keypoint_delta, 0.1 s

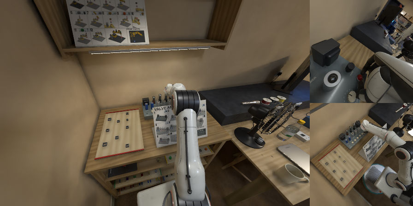R 234 672 775, -4 100 5, 96 3 26, 10, tips 21 43 155, 26 84 156, 9 64 89, -14 61 79, -31 60 72. Base. Camera 1545, 0 61 79, 100 0 0

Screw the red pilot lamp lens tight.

R500500500495501499504501501t501495500i499505500m500500503r500499502l501498502 B500500500
